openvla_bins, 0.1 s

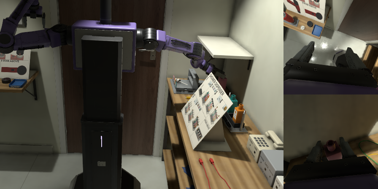R 578 -140 2067, 90 44 5, -15 41 -90, 52. L -651 -425 1770, -20 64 74, 97 2 24, 94. Base. Camera 828, 5 -91 -41

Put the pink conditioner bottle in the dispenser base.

128 128 128 128 128 128 34 128 128 128 128 128 128 255 128 128 128
